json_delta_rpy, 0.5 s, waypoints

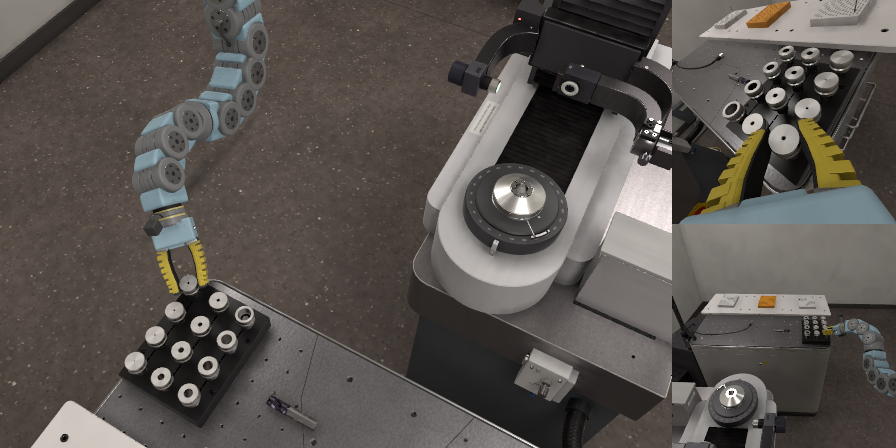R 353 -577 56, 61 -54 -58, -70 -71 -7, 34. Base. Camera 909 -949 1167, -28 48 -83, 87 49 -1

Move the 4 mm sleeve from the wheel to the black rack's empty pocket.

{"arm": {"position": {"x": 4.1, "y": 3.1, "z": -8.2}, "rotation": {"roll": -3.1, "pitch": 2.7, "yaw": 0.0}, "grip": 0.05}, "base": {"forward": -0.6, "left": 0.0, "turn_left": 0.0}}
